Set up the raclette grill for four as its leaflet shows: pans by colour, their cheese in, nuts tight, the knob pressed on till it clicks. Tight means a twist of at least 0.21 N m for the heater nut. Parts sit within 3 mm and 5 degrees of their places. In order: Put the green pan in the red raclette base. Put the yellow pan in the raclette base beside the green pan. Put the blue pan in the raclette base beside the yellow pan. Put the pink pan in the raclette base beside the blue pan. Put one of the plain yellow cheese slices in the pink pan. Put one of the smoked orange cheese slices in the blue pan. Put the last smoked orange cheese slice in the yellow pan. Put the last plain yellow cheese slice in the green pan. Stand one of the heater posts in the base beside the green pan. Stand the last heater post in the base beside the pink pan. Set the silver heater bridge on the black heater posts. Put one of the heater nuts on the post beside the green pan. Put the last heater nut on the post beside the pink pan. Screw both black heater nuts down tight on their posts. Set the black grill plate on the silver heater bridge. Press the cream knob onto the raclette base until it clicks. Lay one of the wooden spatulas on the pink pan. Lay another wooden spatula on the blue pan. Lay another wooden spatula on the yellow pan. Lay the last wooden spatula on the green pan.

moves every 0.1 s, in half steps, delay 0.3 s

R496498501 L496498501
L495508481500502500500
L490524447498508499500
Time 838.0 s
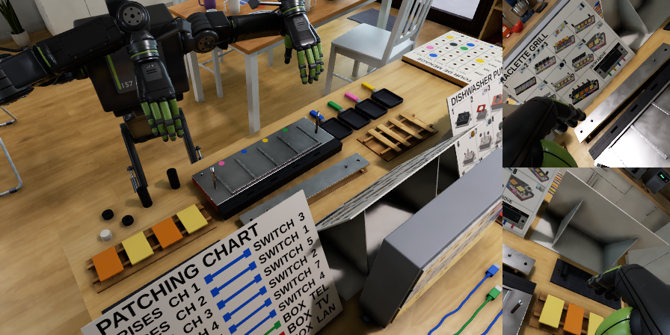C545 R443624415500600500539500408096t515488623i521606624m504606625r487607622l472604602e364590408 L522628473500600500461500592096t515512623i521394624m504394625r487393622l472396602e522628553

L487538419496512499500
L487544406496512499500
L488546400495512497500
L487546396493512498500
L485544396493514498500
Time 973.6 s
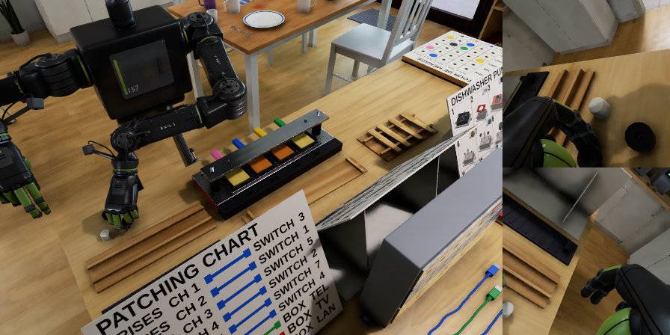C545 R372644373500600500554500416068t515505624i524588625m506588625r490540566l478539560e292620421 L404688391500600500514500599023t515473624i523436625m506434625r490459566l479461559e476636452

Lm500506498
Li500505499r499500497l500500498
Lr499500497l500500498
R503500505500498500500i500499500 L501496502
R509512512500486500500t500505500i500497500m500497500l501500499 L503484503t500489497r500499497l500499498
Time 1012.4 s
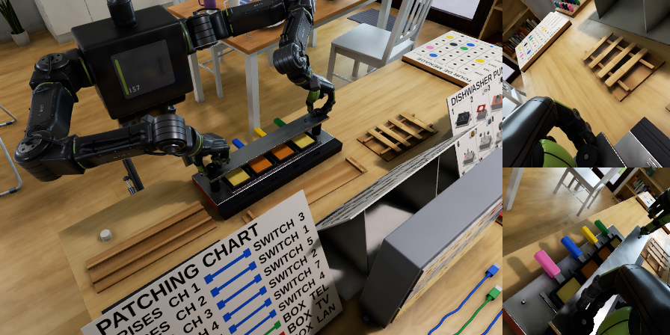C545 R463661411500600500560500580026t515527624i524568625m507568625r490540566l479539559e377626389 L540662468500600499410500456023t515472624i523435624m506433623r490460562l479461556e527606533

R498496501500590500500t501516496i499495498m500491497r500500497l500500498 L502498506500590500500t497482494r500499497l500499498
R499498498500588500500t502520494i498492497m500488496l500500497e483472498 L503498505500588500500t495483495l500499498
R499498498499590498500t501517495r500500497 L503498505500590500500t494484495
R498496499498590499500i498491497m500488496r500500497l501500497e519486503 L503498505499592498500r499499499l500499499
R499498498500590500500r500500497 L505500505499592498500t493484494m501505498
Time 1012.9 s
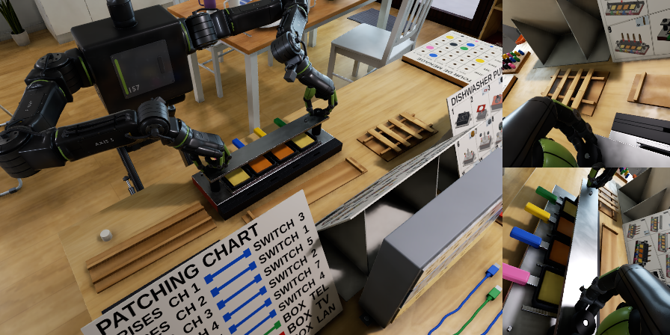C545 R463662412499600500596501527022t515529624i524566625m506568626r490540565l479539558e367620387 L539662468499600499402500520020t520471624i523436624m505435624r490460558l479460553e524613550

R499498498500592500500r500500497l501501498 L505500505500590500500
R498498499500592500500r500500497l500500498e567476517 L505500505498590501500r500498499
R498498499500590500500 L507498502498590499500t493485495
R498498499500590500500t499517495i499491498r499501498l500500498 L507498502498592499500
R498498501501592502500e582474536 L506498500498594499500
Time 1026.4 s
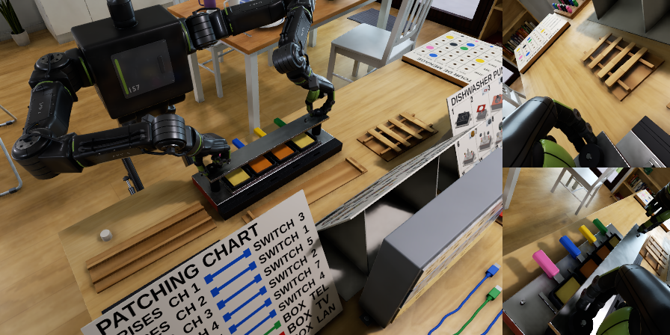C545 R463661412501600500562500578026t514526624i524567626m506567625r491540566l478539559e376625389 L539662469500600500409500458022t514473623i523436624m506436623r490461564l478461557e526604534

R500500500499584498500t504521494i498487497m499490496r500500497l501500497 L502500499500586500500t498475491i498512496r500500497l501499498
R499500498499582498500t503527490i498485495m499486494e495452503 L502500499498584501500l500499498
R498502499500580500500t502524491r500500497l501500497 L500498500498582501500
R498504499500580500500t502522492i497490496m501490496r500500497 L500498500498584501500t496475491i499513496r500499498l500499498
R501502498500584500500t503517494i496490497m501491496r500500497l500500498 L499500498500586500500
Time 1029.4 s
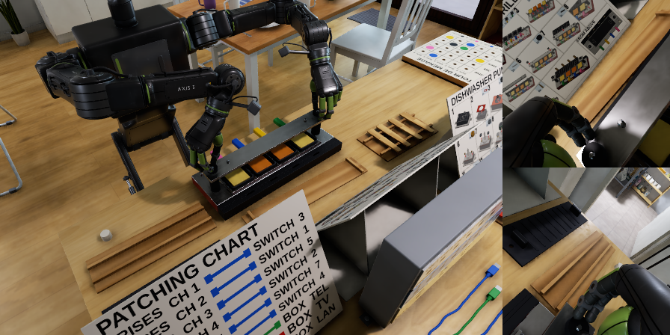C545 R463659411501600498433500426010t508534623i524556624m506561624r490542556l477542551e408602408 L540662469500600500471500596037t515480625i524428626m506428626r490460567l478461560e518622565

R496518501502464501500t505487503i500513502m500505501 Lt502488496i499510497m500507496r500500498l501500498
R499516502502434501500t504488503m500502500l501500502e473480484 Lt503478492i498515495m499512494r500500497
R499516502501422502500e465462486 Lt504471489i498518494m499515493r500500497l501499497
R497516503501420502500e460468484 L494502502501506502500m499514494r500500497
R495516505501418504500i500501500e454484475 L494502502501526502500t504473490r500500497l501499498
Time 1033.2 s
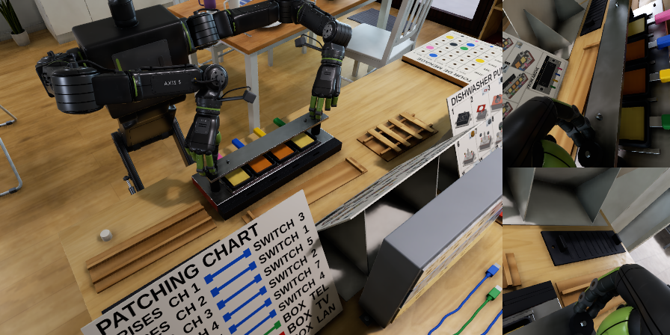C545 R464661412501600500468500405020t511529624i525562626m505568626r490540560l478540554e403597406 L539662469500600500532501595038t515479624i524426625m506427625r490460566l478461559e520619560

R488504503502504501500r499501499
Rl501500499
Rr499501499
hold
Rt509520494i497492497m501488496r500501502l502499501 L496496501
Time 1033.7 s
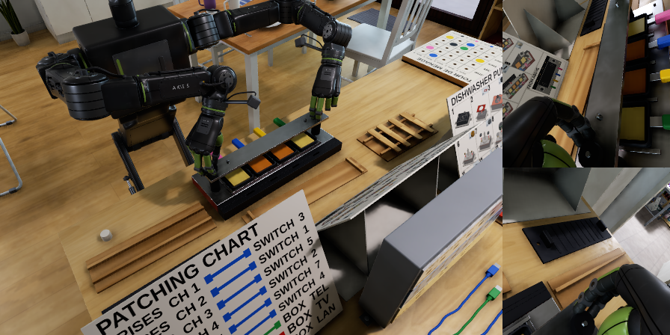C545 R464661412501600499455500411019t508530624i525561626m505567626r490541557l477542552e405601406 L539662469500600499532501595038t515479624i524427625m506427625r490460566l478461559e520619560

Rt508504499i499503499m501498498r500499505l502498505 L498488501
Rt508492501i498510500m501505499r500497507l502499505 L496464501
Rt507489501i498511500m500507500r500499504l501498504 L496444501
Rt505490501i499508500m500507501r500500502l500500502 L496458501
Rt501495500i500503500m500503500r500500502l500500502
Rt500499500r500500502
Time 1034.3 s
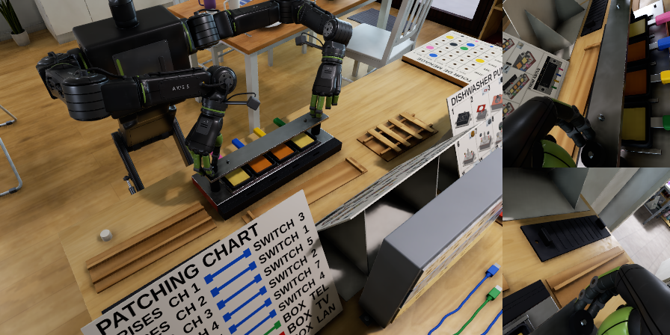C545 R463662412500600500454500411023t512529624i525567625m506567625r490540561l478540555e405601406 L539659469500600500532500595038t515479624i524427625m506427626r490460566l478461560e520619560

R498498501t499501500i500499500m500499500r500500502l501500502 L498498501
hold
Rr500501501
R496498499 L496496499
L496496499
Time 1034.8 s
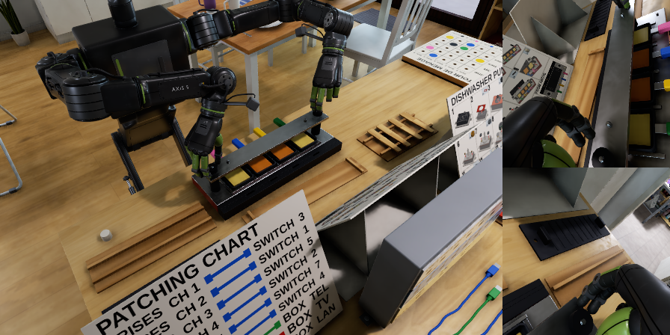C545 R463662412500600500453500411038t515520624i524573625m506573625r490540565l478540559e405602406 L539654469500600500532500595038t515479624i524427625m506427626r490460566l478461560e521618559

R498498499 L496496499
Rl500499500
hold
hold
R496494501 L479498477500496500500
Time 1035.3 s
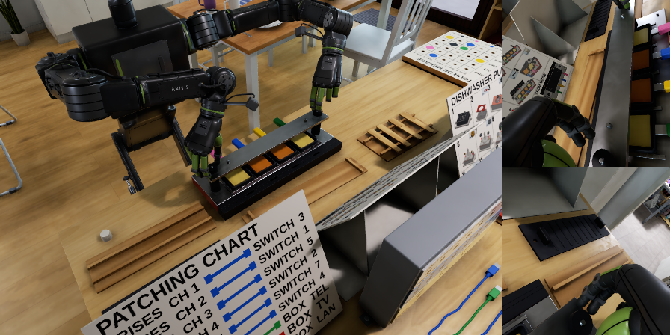C545 R463662412500600500453500412037t515521625i524573625m506573625r490540566l479540559e405602406 L539654469500600500532500595038t515479624i524427625m506427626r490460566l478461560e521618559

R496490501 L462500452500490500500
R496476499 L449504431500484500500
R492466492500498500500 L442506420500478500500e515474455
R477468459499488498500e464454491 L438510415499476498500e515466446
R461482423499476498500e435440480 L438514415499478498500e515466438
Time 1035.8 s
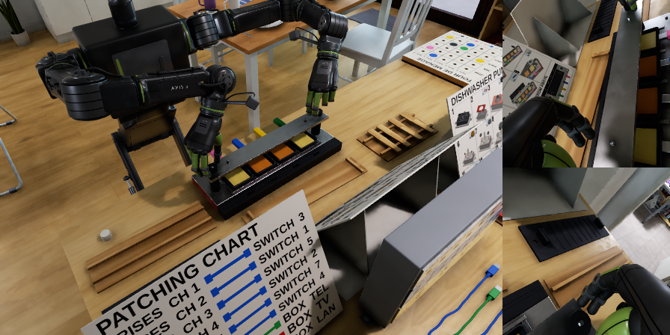C545 R463660412500600500453500412037t515521625i524573625m506573625r490540566l479539559e405601406 L534654462500600500527500596038t515479624i524427625m506427626r490460566l478461560e522616557

R454496411500470500500e424460471 L440516415498478501500e512468429
R455508415500466500500e424490464 L442516414498478501500e509466419
R456518412500466500500e421508461 L441512412500478500500
R453522409500466500500e417520460 L440512408500476500500
R449522408500464500500e409530460 L437514405498476499500
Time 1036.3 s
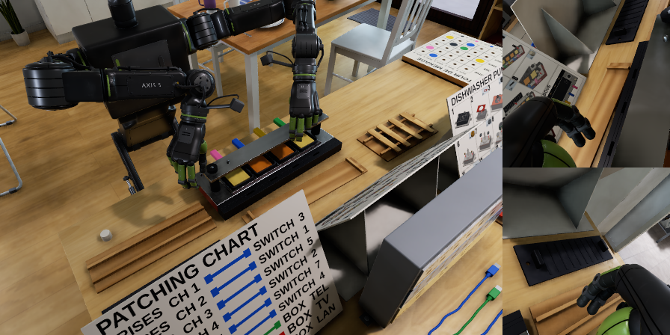C545 R455656396500600500470500405037t515521625i524573625m506573625r490540566l479539559e392591402 L519658439499600500506500600038t515479624i524427625m506427626r490460566l478461560e526608540

R447520409499464498500 L437516405498476499500
R444522405498466499500 L436516405500476500500
R444528405498466501500 L437514409500478500500
R442528408500464500500e419530491 L437514409498478499500
R442526408499464498500e424528495 L439516411498476499500
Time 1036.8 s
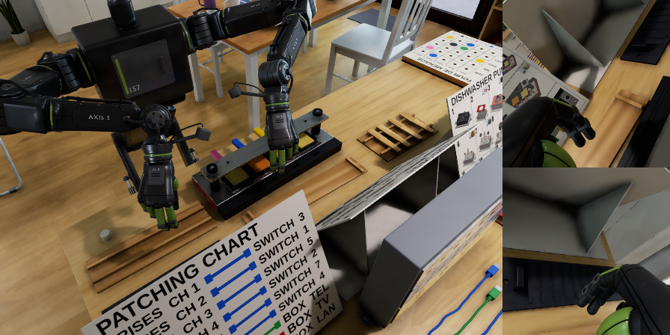C545 R443662371500600501503501400037t515521625i524573625m506573625r490540566l479539559e369596391 L503663414500600500485500599038t515479624i524427625m506427626r490460566l478461560e524598512

R444522407498466499500e435528499 L439514411498476501500
R446524407498466499500 L439514411498478501500
R446526405500466500500 L441518410499478498500e421522399
R447522409500466500500 L442520408499478498500e410526402
R461516430498472499500 L440520408498478501500e401534408
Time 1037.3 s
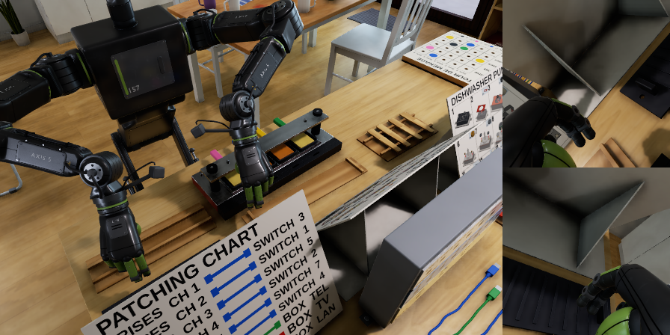C545 R428670345500600500535500406037t515521625i524573625m506573625r490540566l479539559e348604389 L486667388499600500464500593038t515479624i524427625m506427626r490460566l478461560e512598482

R476510455498482499500 L440518415498478501500e397550418
R490502480 L453512434498482499500e416560440
L472508456498488499500e437556459
L491502482
R502496506500498500500 L499500498498498501500
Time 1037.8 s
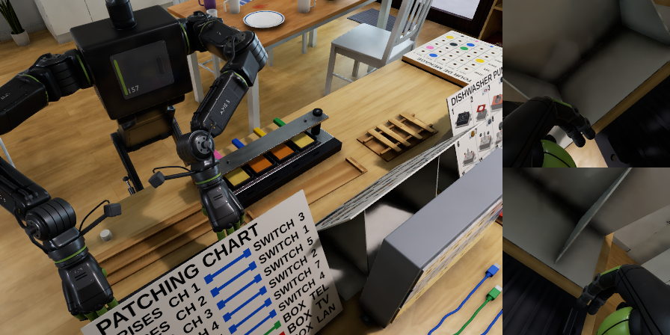C545 R417676325500600500556500417037t515521625i524573625m506573625r490540566l479539559e341611389 L470673363499600500447499585038t515479624i524427625m506427626r490460566l478461560e488606457

hold
hold
L501498502
hold
R503498505
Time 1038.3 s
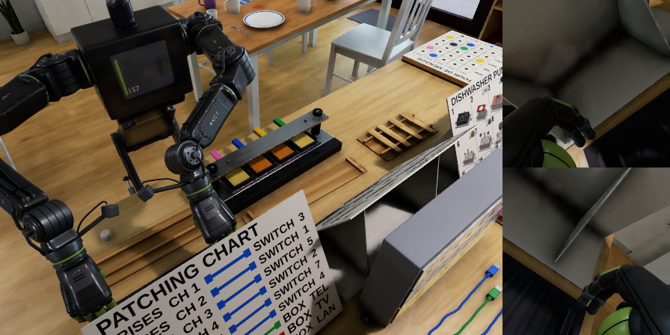C545 R417675325500600500557500418037t515521625i524573625m506573625r490540566l479539559e341612389 L468674359499600500443500582038t515479624i524427625m506427626r490460566l478461560e480613452

R506498507
R504498507
hold
hold
hold
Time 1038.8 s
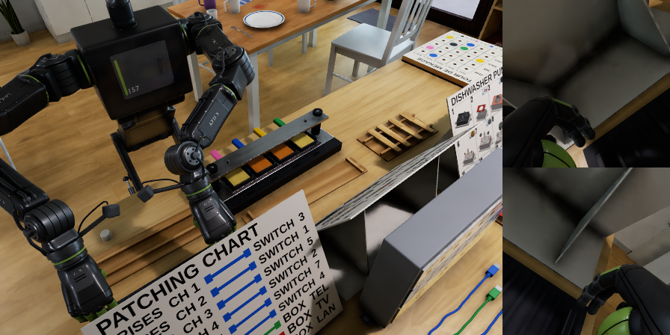C545 R417675326500600500557500418037t515521625i524573625m506573625r490540566l479539559e341612389 L468674359500600500443500582038t515479624i524427625m506427626r490460566l478461560e480613452

Lt499502501i499498501m500502499
Lt500510502i498488502m499514491
Lt500521501i496478501m499525475
Lt500527499i493475499m500523462
Lt500523497i494480497m501514461
Li496490497m501504476
hold
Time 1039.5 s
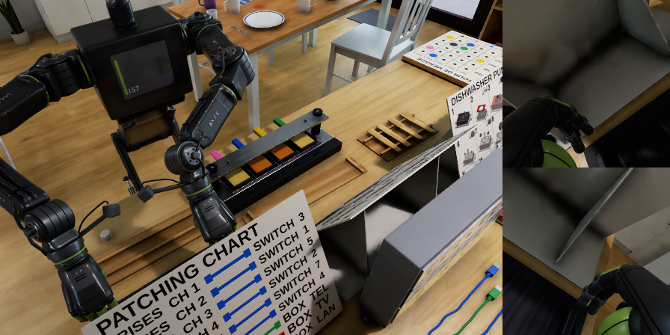C545 R417676326500600500557500418037t515521625i524573625m506573625r490540566l479539559e341612389 L468674359500600500443500582046t515490626i522414627m505443614r490460566l478461560e480613452

Lm500500496
hold
hold
hold
hold
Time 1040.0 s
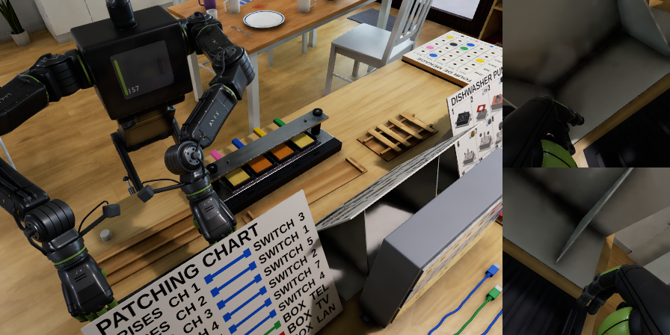C545 R417676326500600500557500418037t515521625i524573625m506573625r490540566l479539559e341612389 L468674359500600500443500582071t515512623i516398625m506456574r490460566l478461560e480613452

hold
Ri500501500
Rt500494501i499507502m500493496
Rt500483502i496519502m499481482
Rt500473500i494525500m499473464
Rt500474497i493524496m500480458
Ri495514496m501491473
Rm501500487
Rm501500494
hold
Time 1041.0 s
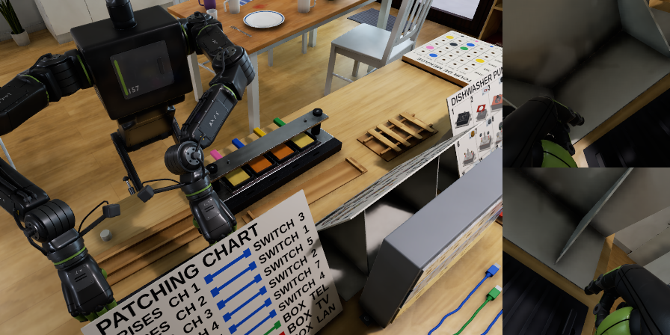C545 R417676326500600500557500418062t515495625i518600626m505545589r490540566l479539559e341612389 L468674359500600500443500582071t515512623i516398625m506456574r490460566l478461560e480613452

Rm500499498
hold
hold
hold
hold
hold
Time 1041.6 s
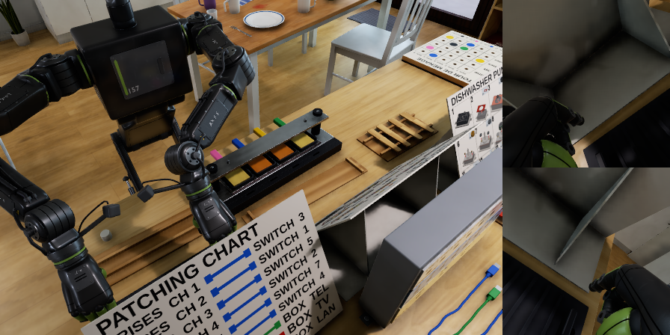C545 R417676326500600500557500418071t515488623i515604624m506543574r490540566l479539559e341612389 L468674359500600500443500582071t515512623i516398625m506456574r490460566l478461560e480613452

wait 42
R507500496500496500500t500508501i499495501 L501502510500494500500t500491501i499504500
R512502491498492501500t500517501i499488501 L500506515502490499500t500484501i499512500
R509502495t500516501i500488501 Lt500485501
R502502501500498500500t500513500i500492499 L499504504t500487500i500506499e498514501
R501518502i500492499 L501522502t500494500i500508499e500534500
R501534502t500504500i500499500 L503544503t500493500i500505500e501556498
R500540500t501512500i501492501m500500498r500500499l500501499e508512500 L503548503t500496500i500505500e499556498
